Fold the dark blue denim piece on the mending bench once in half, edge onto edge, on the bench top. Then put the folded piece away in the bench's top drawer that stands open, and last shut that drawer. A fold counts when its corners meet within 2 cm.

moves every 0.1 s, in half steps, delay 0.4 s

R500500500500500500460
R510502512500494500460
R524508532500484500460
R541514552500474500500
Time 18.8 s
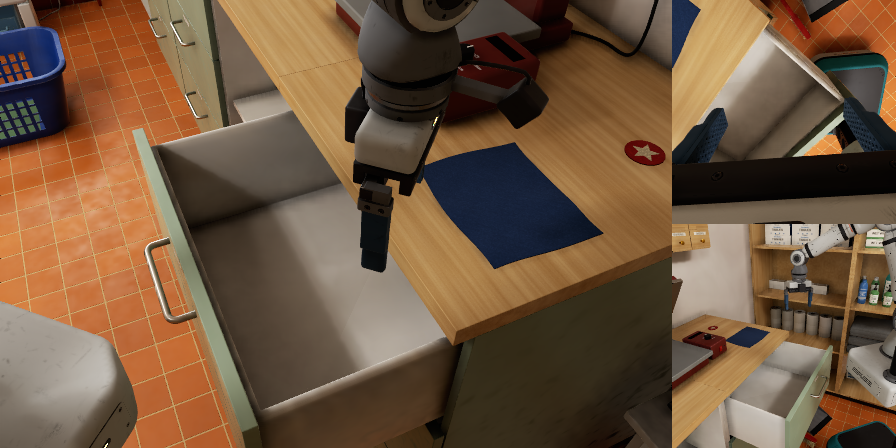C546 R515601348500600500464500407110e440503312

R551518564500468500460
R557518570500466500500
R558518571500464500500
R558520571502464499500
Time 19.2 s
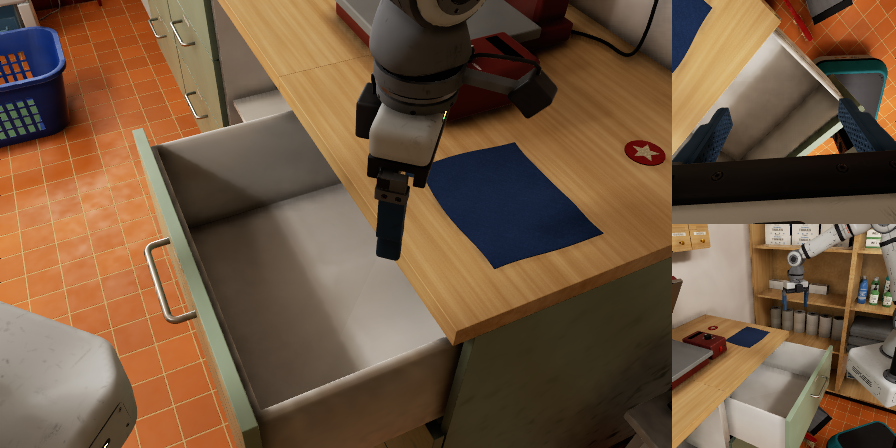C546 R519602353500600500471500404096e443504314

R555520571503464500500
R554520570503464500500
R554522567500464500500
R550526562502466499500
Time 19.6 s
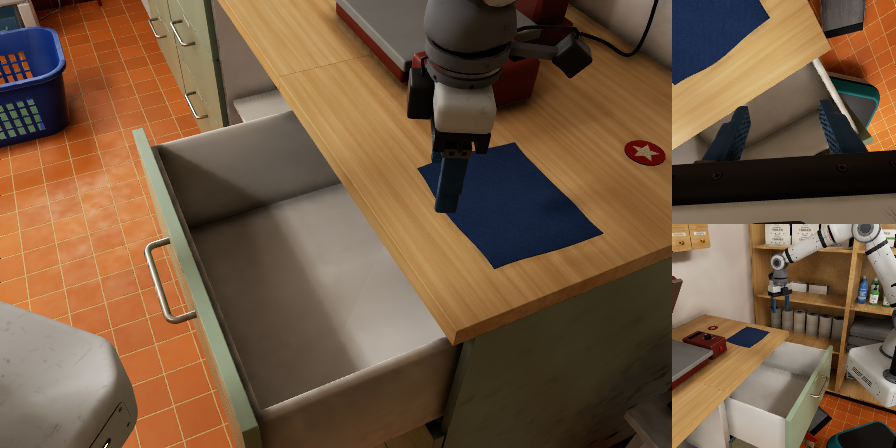C546 R529605365500600499493499400064e455512323

R546532558502466499500
R545542556502472499500
R548556559500484500500
R544562555
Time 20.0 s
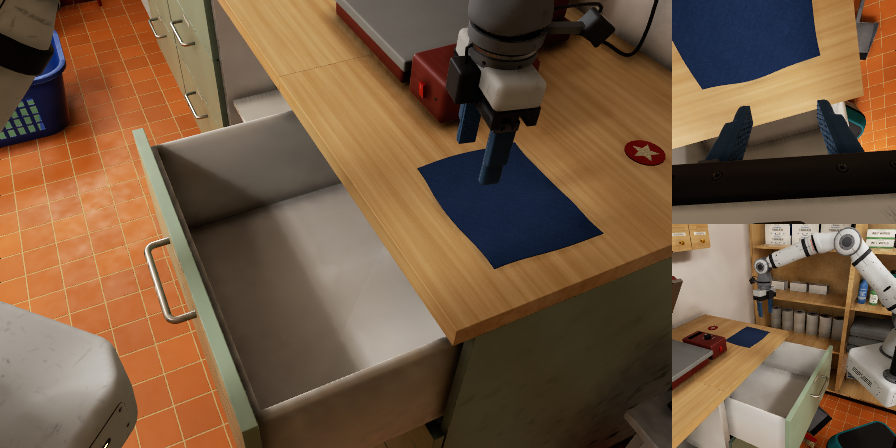C546 R542610381500600499522500403060e466524333

R535560541
R521542524
hold
R500502503
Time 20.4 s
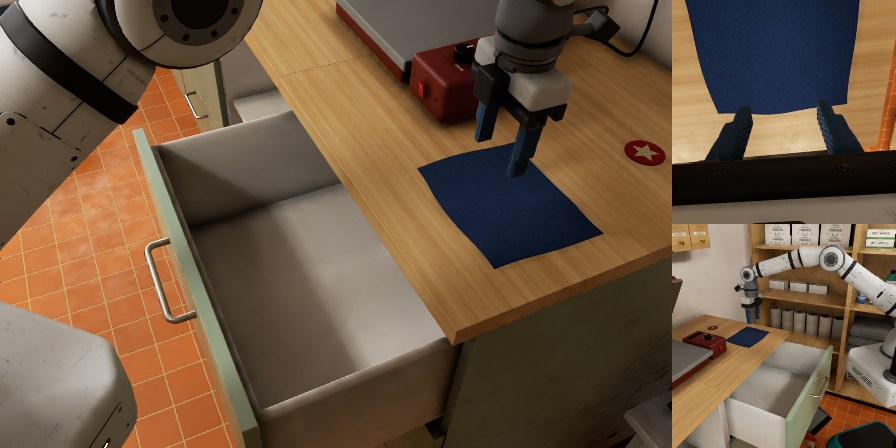C546 R552620393499600500538500407060e476539342

hold
R500500500
hold
R502506499
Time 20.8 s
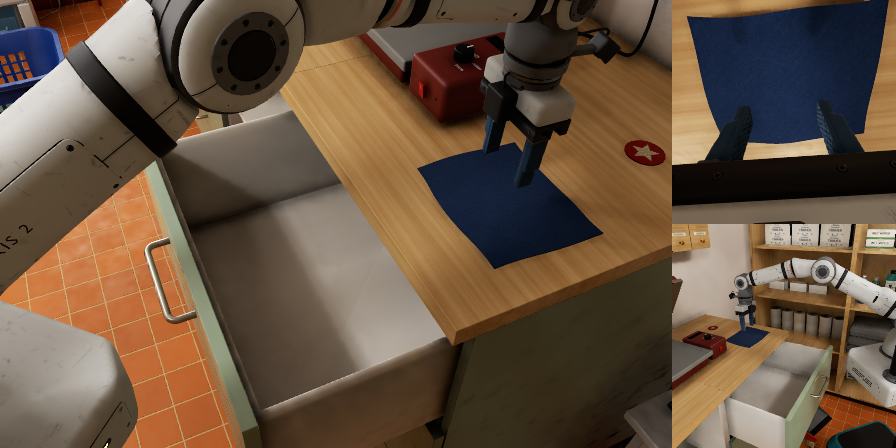C546 R556627398499600500538500407060e481551347

R504528499
R509550498
R512556498
R509550498
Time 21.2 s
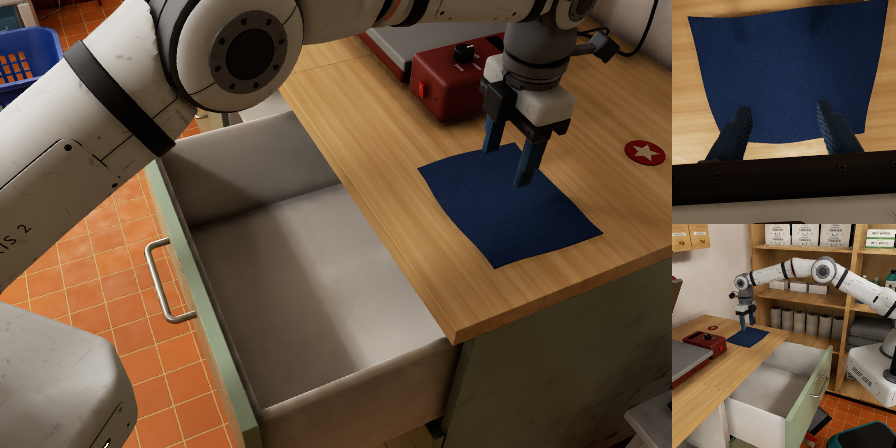C546 R556627398500600500538500407060e481551347

R504538499
R502530499
R500518500
R500516500
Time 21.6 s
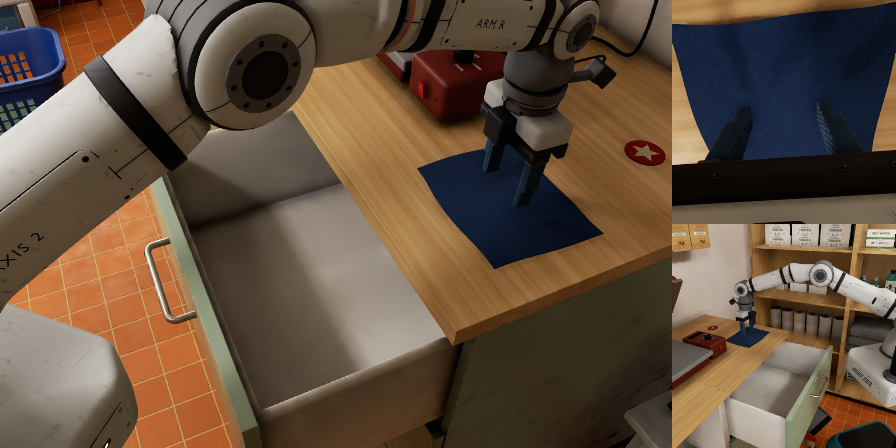C546 R558636398499600500538500407060e483555348

R500514500
R499512498501498502500
R495510497501488502500
R488510495500478500500
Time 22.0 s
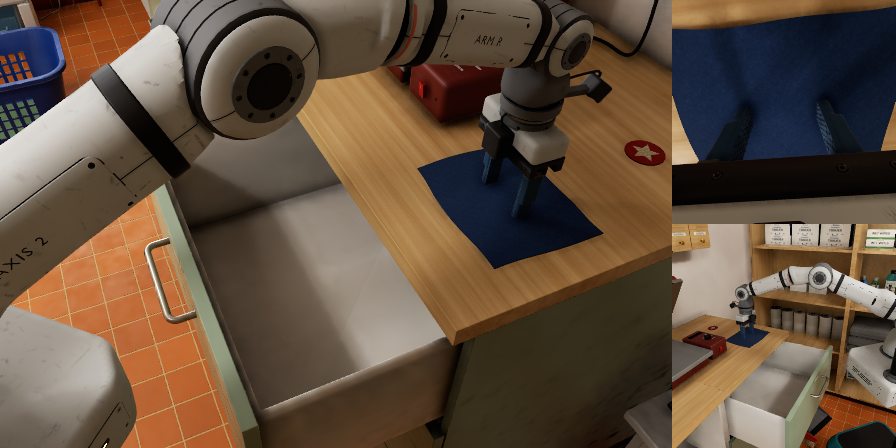C546 R559640398500600500538500407060e484558348

R484510493500470500500
R479508491501464502500
R478508490500462503500
R478508490500462503500
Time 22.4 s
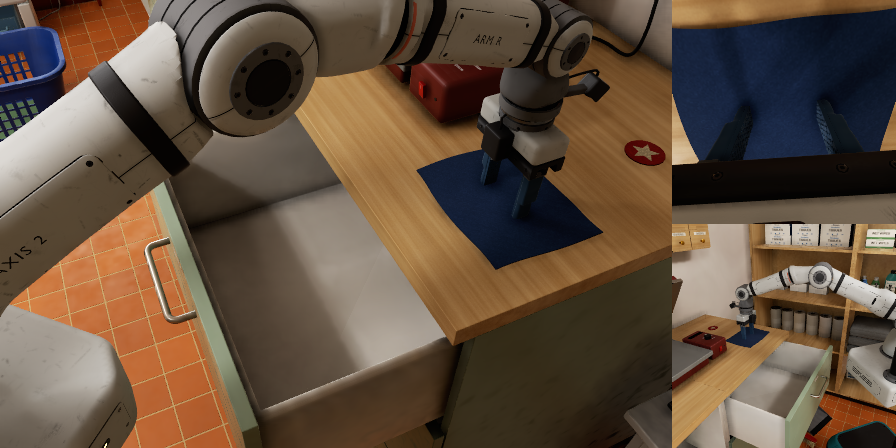C546 R558640397501600500543500410060e484557348

R477508491500462503500
R477508491500462500500
R477508491500462500500
R478508490500462503500
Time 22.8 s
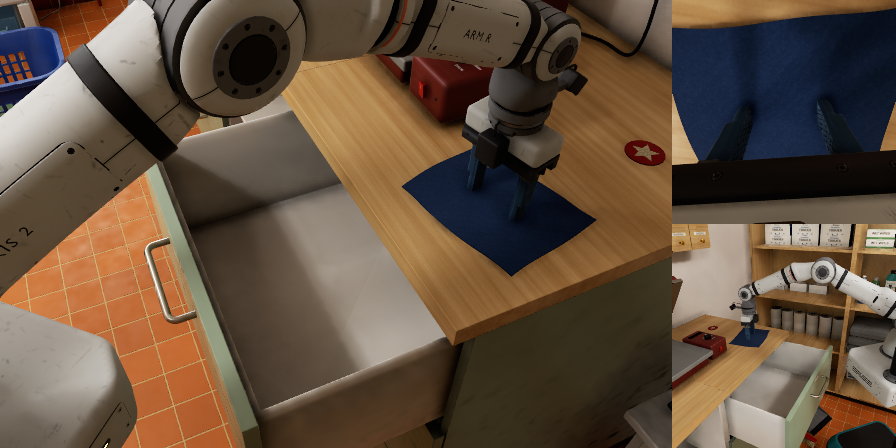C546 R555640396501600500564500423060e482552347

R479508491500462503500
R479508491498462501500
R477508491498462501500
R477506491500462503500
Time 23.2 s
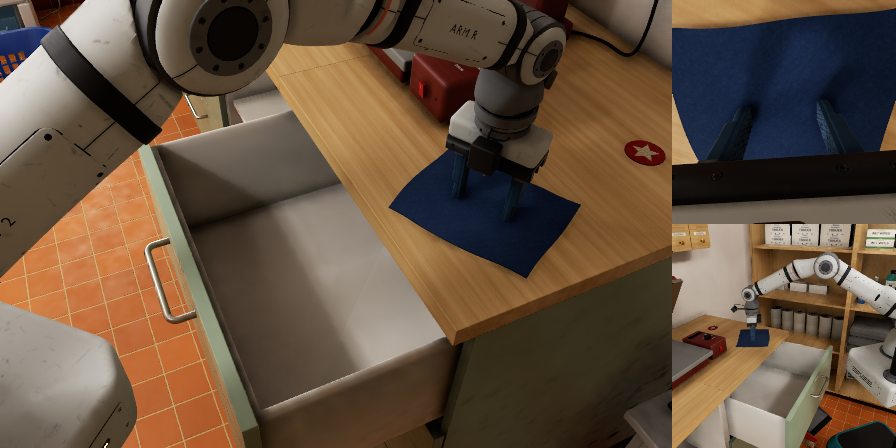C546 R550640394501600500582499443060e479547346

R478506490501462502500
R478508490500462500500
R477508491498462501497
R477508491498462501490
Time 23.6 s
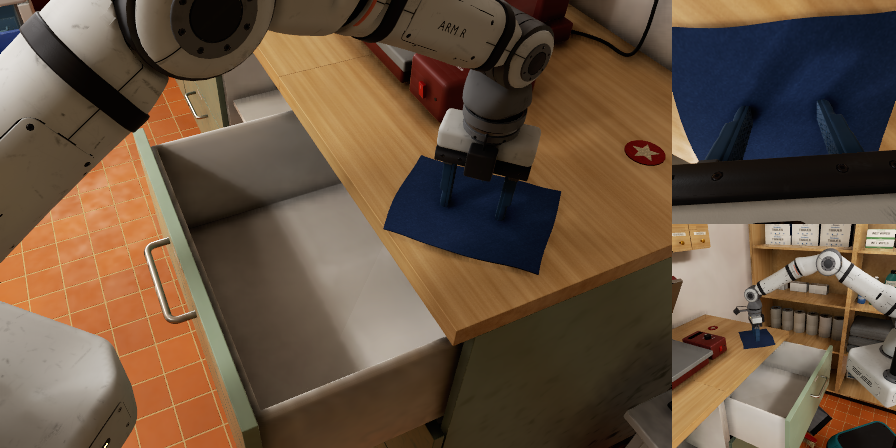C546 R546640392500600500594500467060e477543345

R479506491500462500490
R478508490500462500508
R478508490498462501500
R478506490498462501500
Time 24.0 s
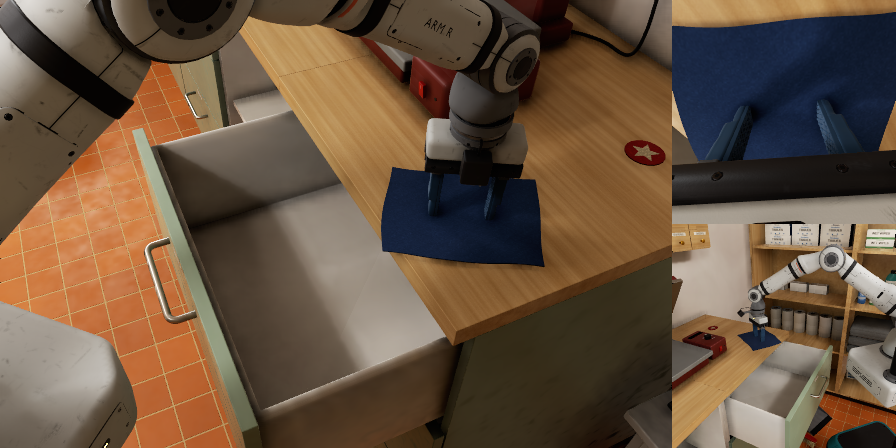C546 R542640390500600500600500493056e475539344

R479506491500462500500
R479506491500464500500
R481506493498468501500
R485506492498474501500
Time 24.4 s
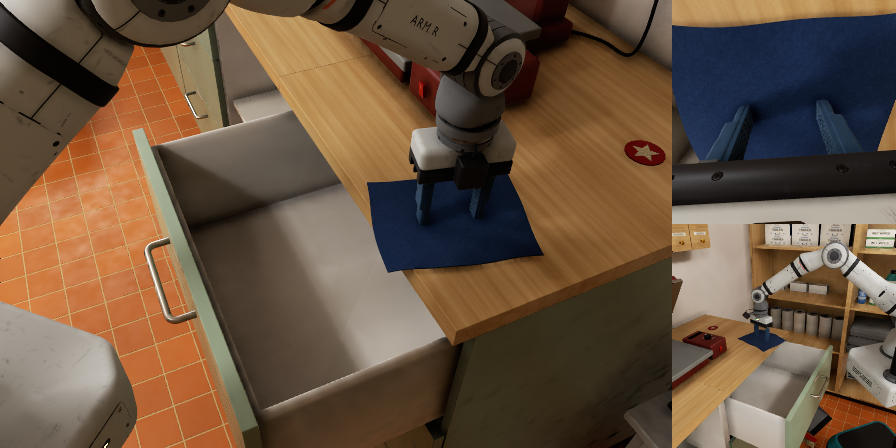C546 R538640388500600500598500520060e473536343

R490506495500484500500
hold
hold
R499496498500500497496
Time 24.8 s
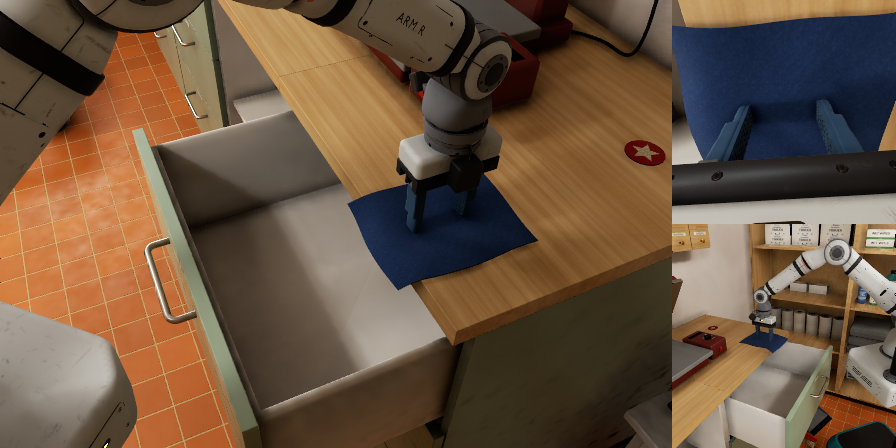C546 R535640387500600500590500543060e471533342

R492480494498502486500
R483462486497504471500
R465462477501508457500
R454474473505510451500
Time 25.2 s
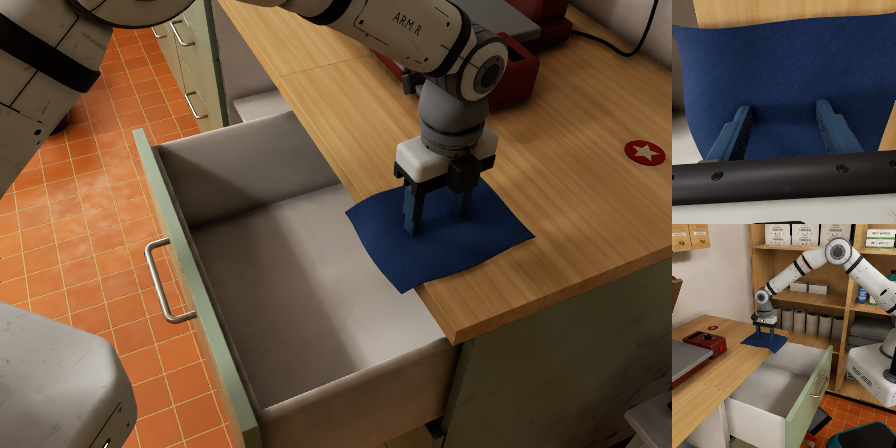C546 R534640387501600500588500547060e470532342

R451486476508508454500
R455492481509506461500
R463494484507506468500
R467494486507506471500
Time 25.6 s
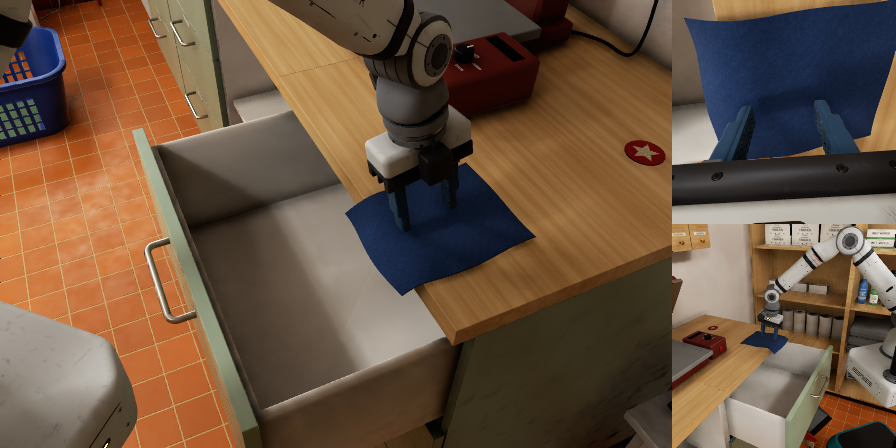C546 R530635384519598499588484544056e461523339

R469494485505506472500
R467494483505506472500
R466496482506506466500
R465502483509506461500
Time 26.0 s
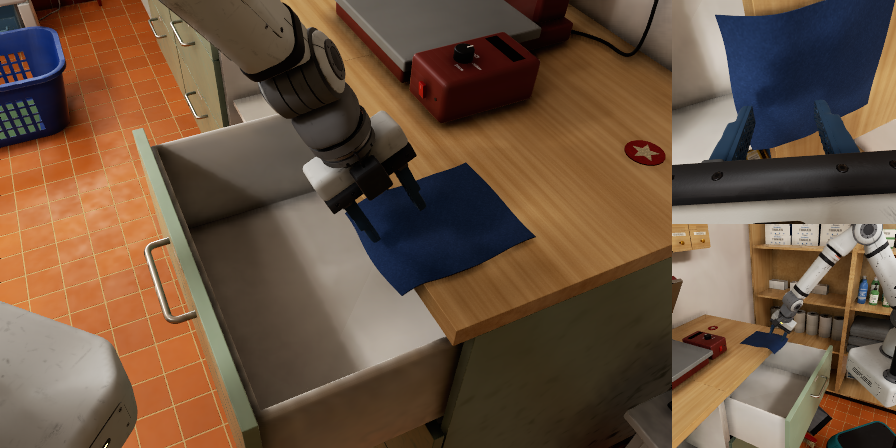C546 R520632379549587503580454538056e448513335

R471508488515504456500
R479516491520502452500
R488524495524500451500
R492530499525498452500
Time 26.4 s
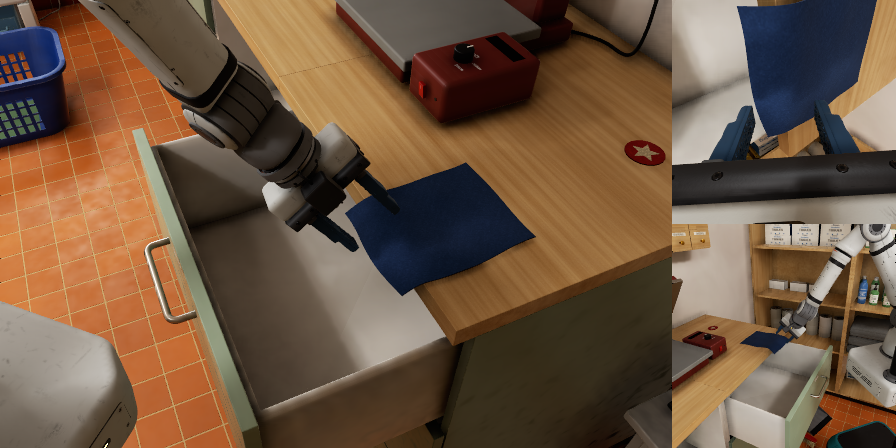C546 R512632375567574504569436533056e442510335

R497528503523498457500
R503522503519500463500
R516514507512500477500
R532508513
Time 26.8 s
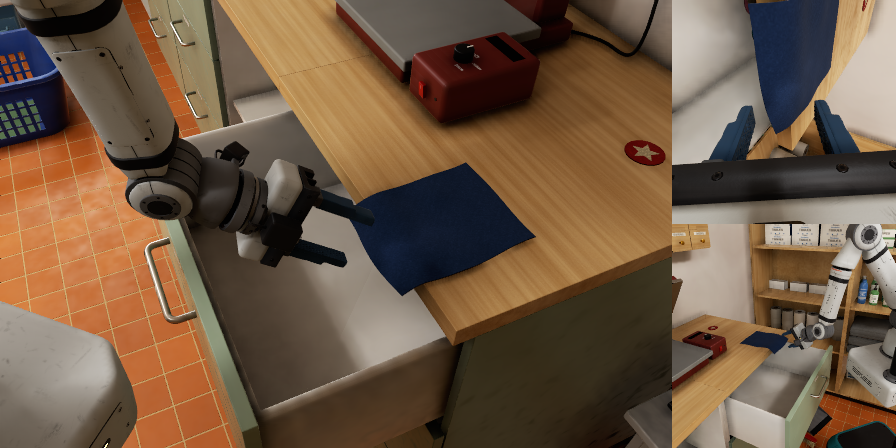C546 R508636374588547511544413521056e443517346

R540502513
R537498516
R525498511
hold
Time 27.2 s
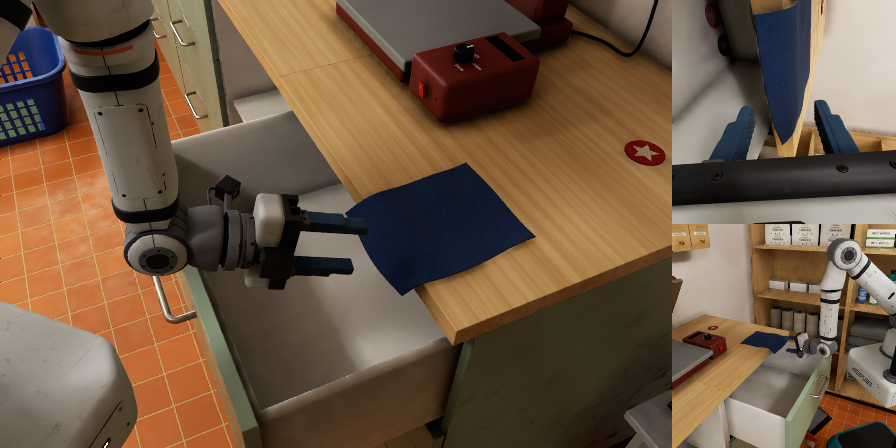C546 R510640375595526516524404511056e450532361

hold
hold
R500500500500500500460
R500500500500500500460
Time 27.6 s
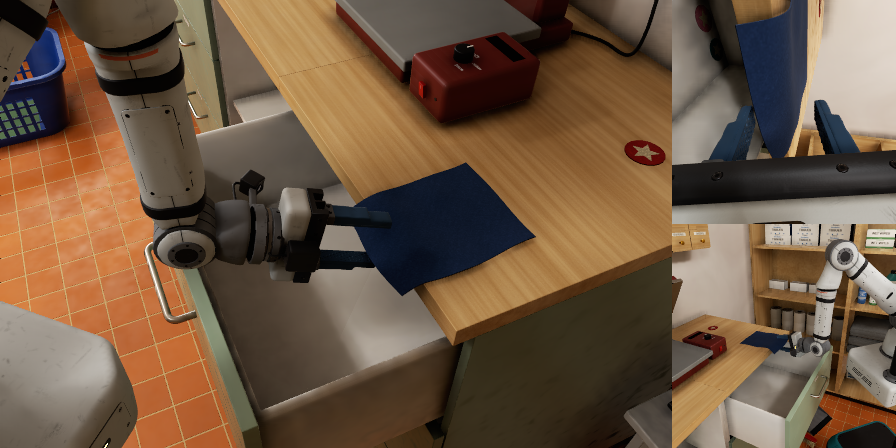C546 R517640378595525516524403511056e453533359

R500500500500500500460
R500500500500500500460
R500500500500500500460
R500500500500500500466
hold
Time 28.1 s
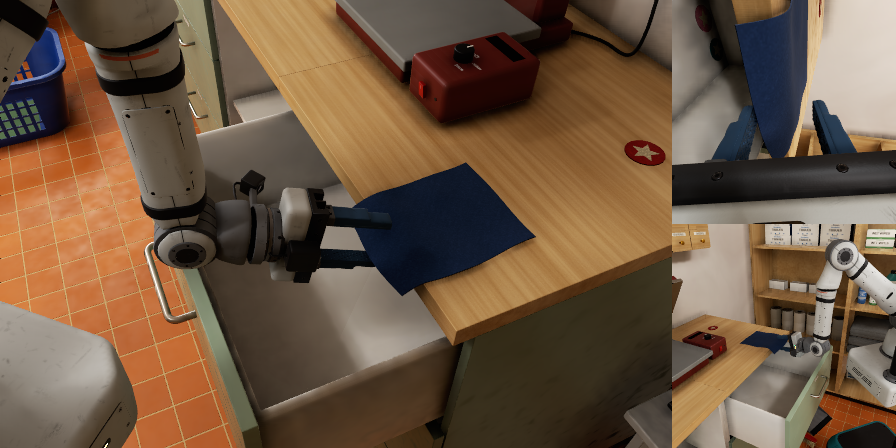C546 R517640378595525516524404511048e453533359

hold
hold
hold
R500496500498500504500
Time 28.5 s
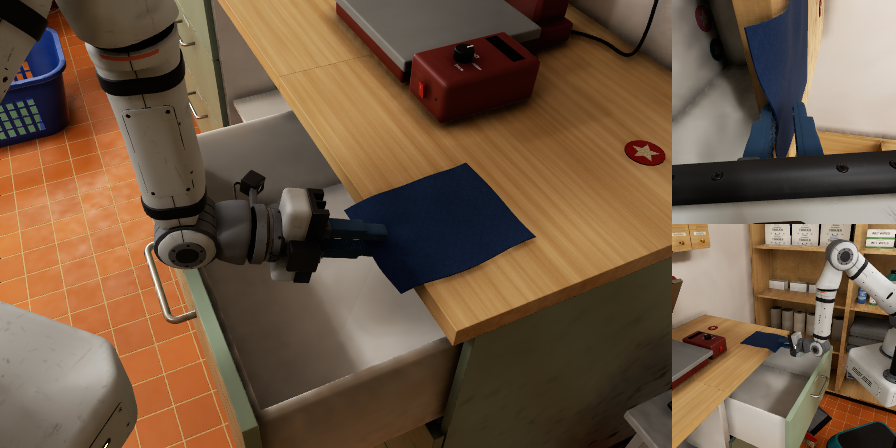C546 R517640378595525516524404511012e453533359

R503486500493500514500
R506474500487500524500
R507464502483498535500
R508460504480498541500
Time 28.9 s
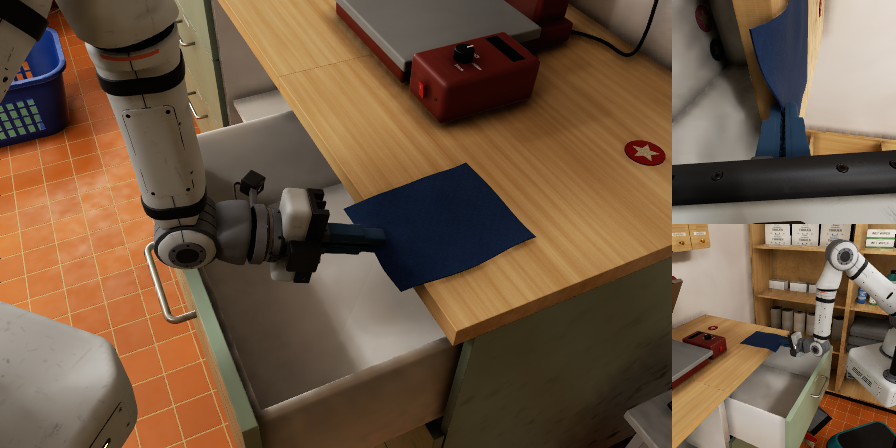C546 R517640378595526516524404511002e453533359

R510460505479498544500
R514464507479500544500
R516470510481500540500
R516474510484498534500
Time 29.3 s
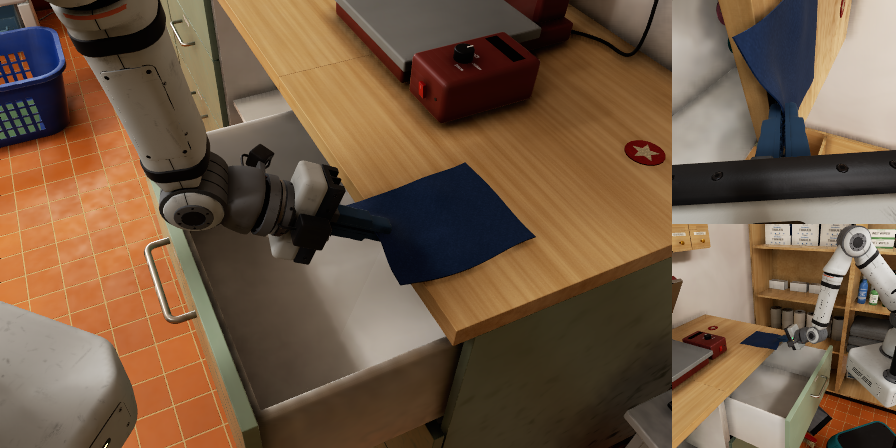C546 R518634378588545513542412520002e449522350

R513478510486498530500
R514480507486500527500
R515484508486500527500
R519486510483500530500
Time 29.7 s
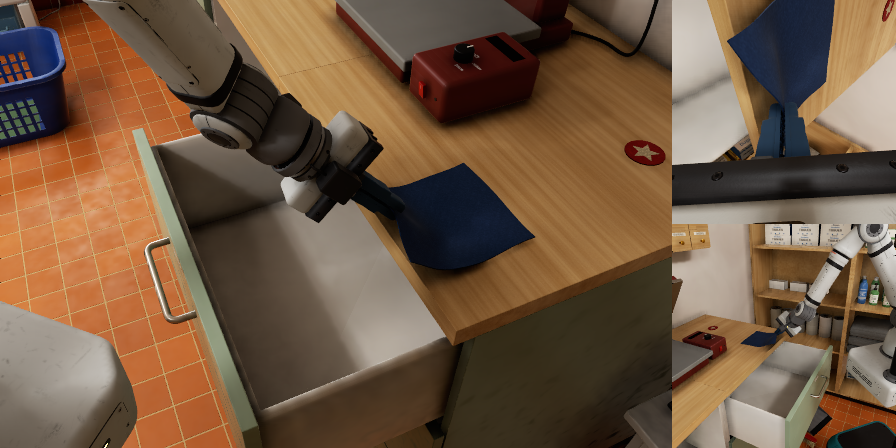C546 R521627379571570505565431532002e443512337

R523486512483500535500
R526488515481500540500
R530490517479498544500
R532494520479498544500
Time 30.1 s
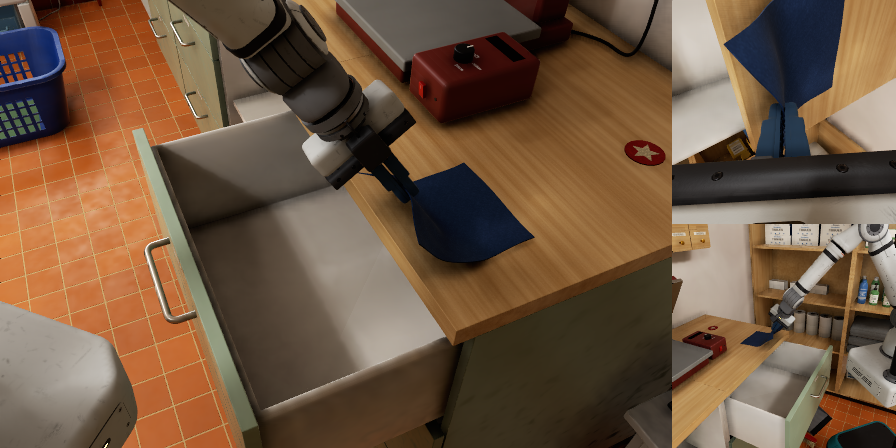C546 R524623381557582499577448537002e444511334

R537500521481498542500
R543510523480500538500
R555526527483500533500
R560540530488500526500
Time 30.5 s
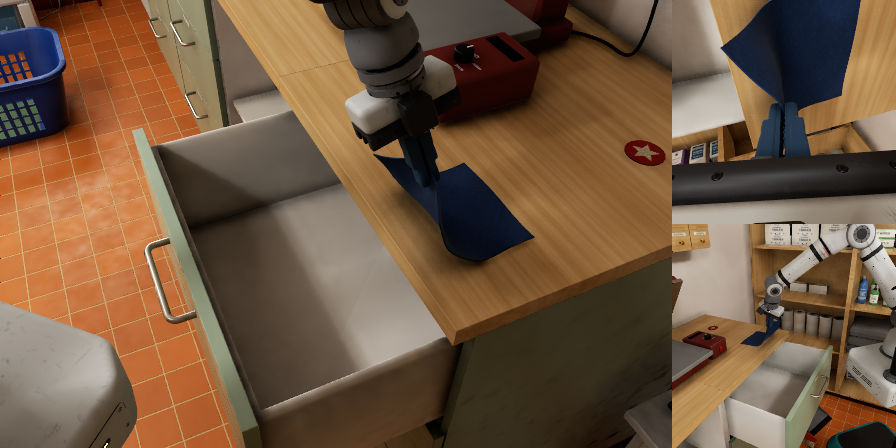C546 R530620384531594486588477543002e452517338

R553546526493500516500
R544546521495500507500
R534542516497500503500
R526540512
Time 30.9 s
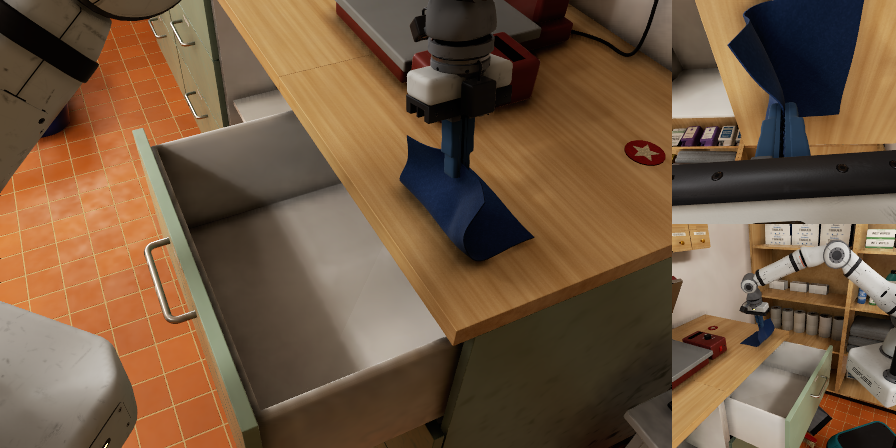C546 R541623390505596474590507544002e468534348

R518536509
R511528507500500500500
R505516503
hold
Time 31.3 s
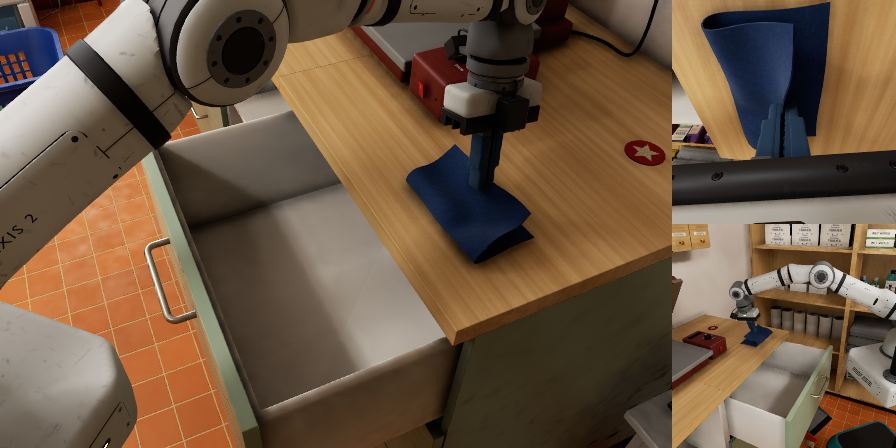C546 R549632394499596471589514543002e478555354

hold
hold
hold
R500500500500500500540
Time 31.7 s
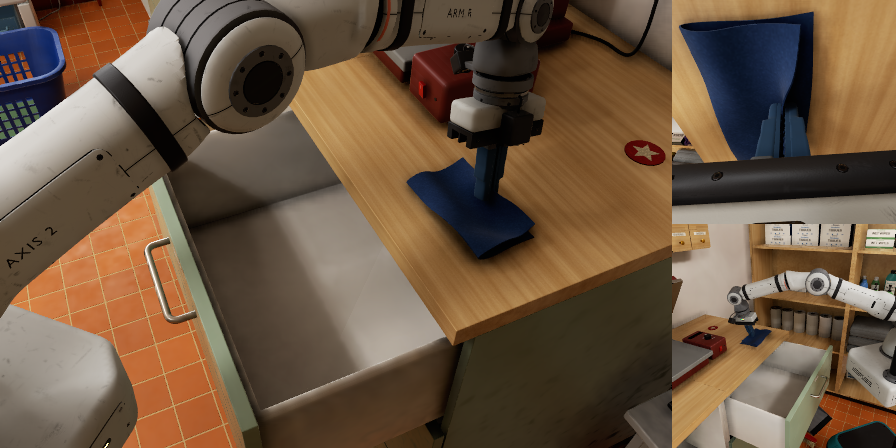C546 R552637395499596471589514543002e481562356

R499498498500500500540
R499498498500500500540
R500500500500500500539
hold
R500500500
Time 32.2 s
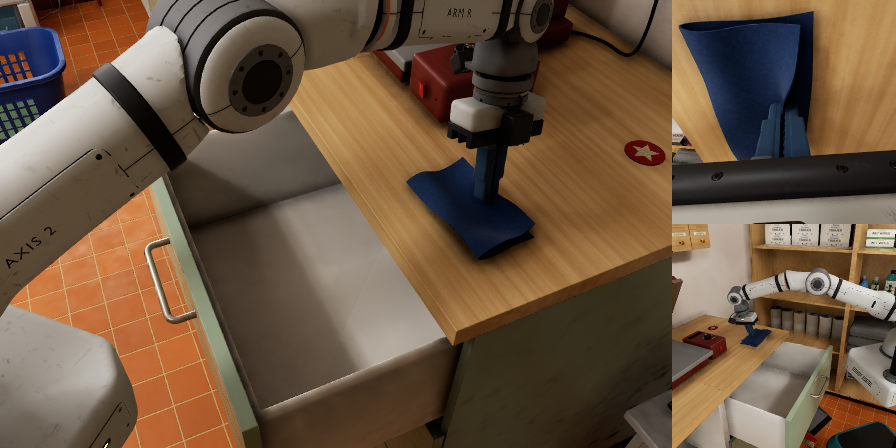C546 R551637395499596471589514543002e481562356

hold
hold
R500498500
R496482498506516498500
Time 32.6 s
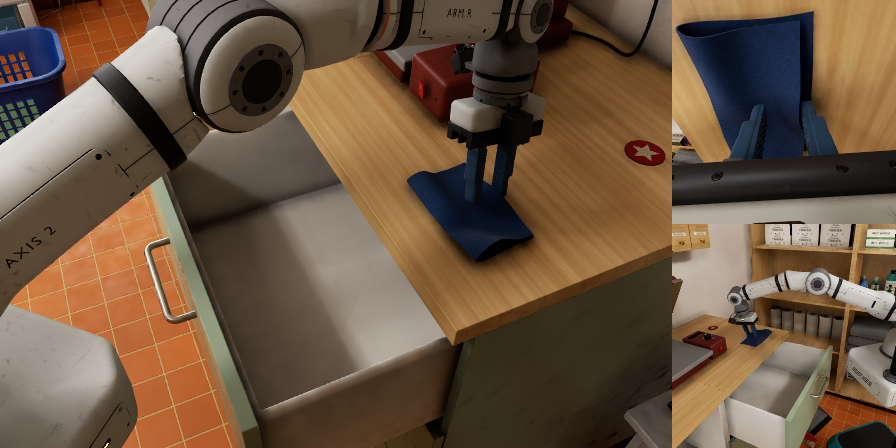C546 R551637395499596471589514543037e481562356

R492462496515540496500
R489460493515564493500
R490476495509582489500
R490492498507590489500
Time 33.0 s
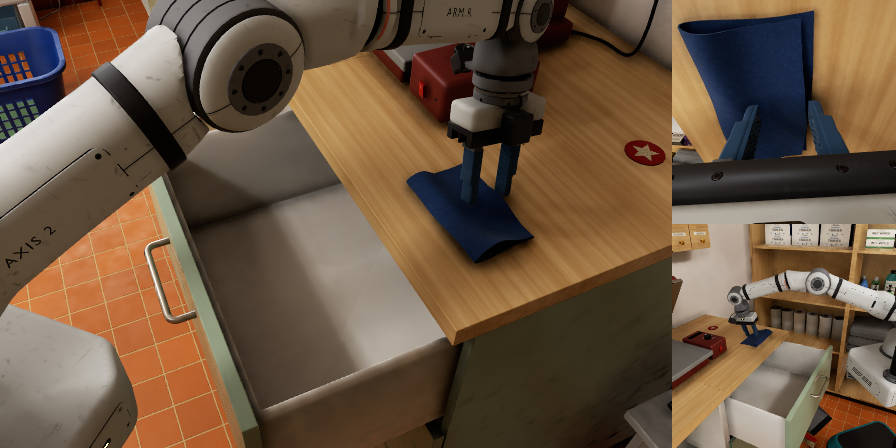C546 R551637395499596471589513543044e481562356

R489494496505592490500
R489492493505592490500
R489492493505592490500
R488492495505594488500
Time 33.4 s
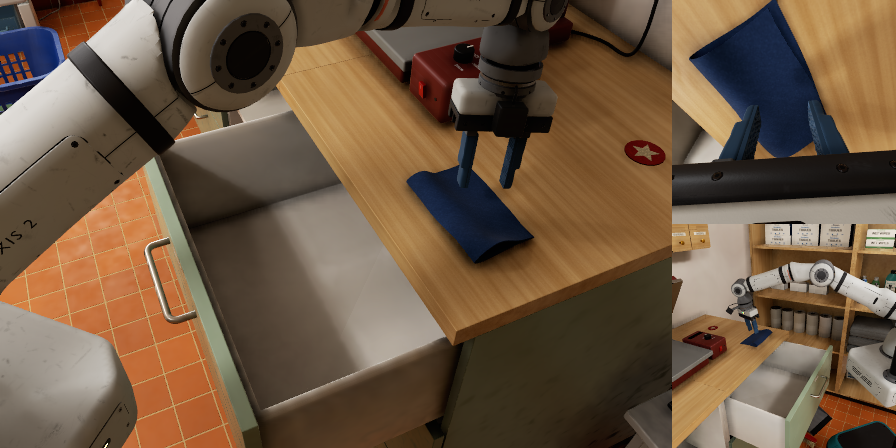C546 R550631394495598481600506504044e480554351

R489492493504594489500
R490494495505592490500
R492494494505592490500
R492492494505586490500
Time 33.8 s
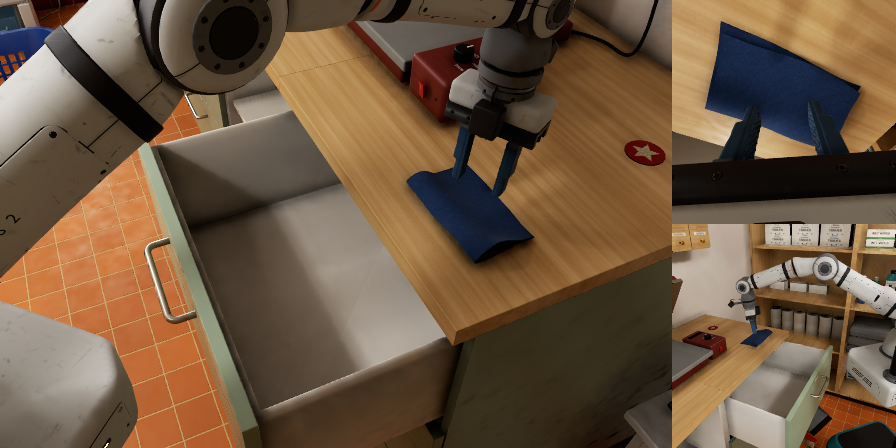C546 R547629393493599490576499435044e479548348

R492494494505576490500
R495498497503548495500
R497498500500520497500
hold
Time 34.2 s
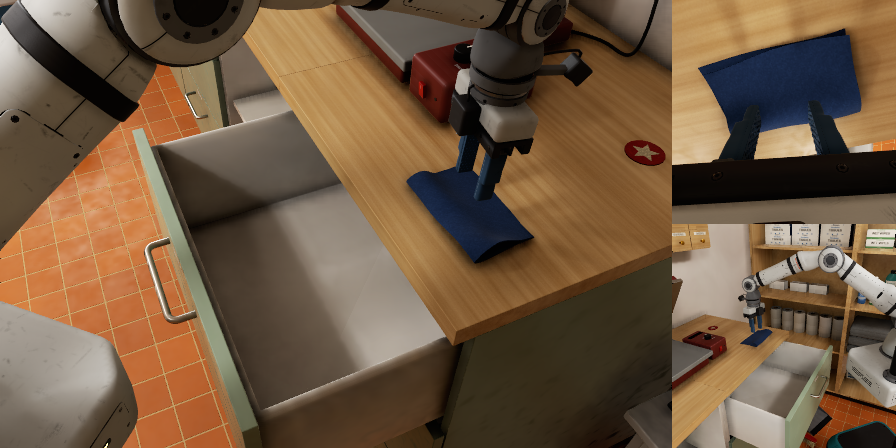C546 R545628391496600498519498402044e476540344

R500500500500500500500
hold
R500518497
R499540496500502500500
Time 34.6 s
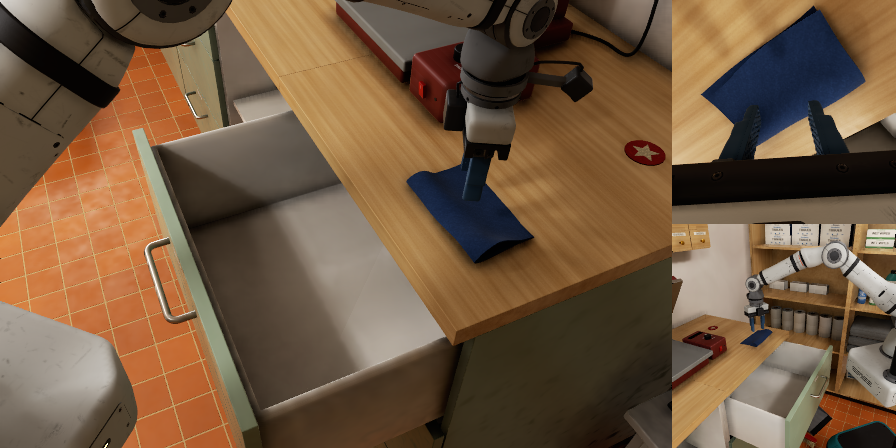C546 R544628391500600500489500401044e473536342

R500550494
R500546494500502500500
R500536497500502500500
R499528498
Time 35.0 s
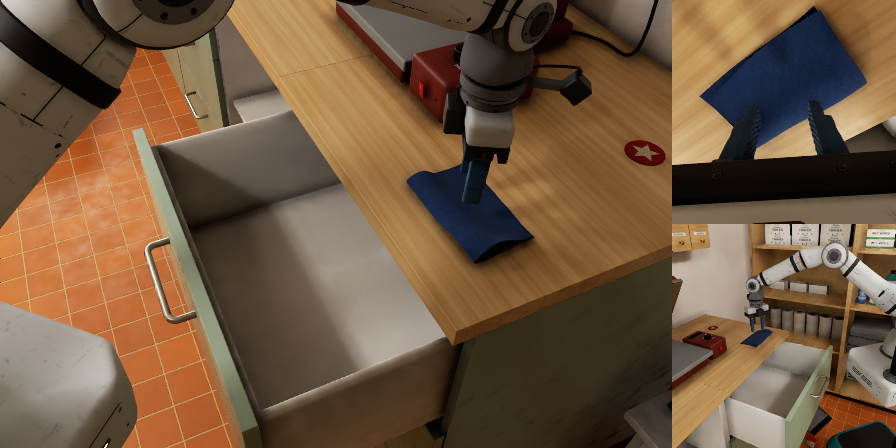C546 R544630391500600500489500401044e473536342

R500520500
R500512500
hold
hold
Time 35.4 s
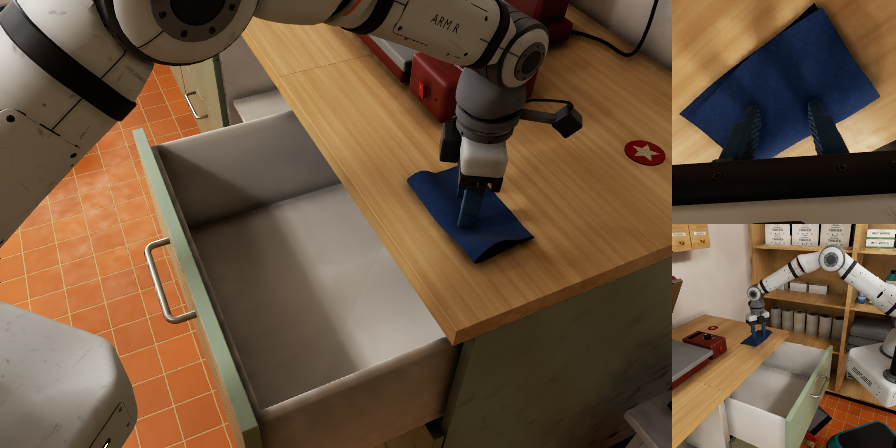C546 R544639390500600500488500401044e476539343

R500508500500484500500
R500508500500464500500
R499508498498440501500
R499506498498420501500
R497506500500408500500
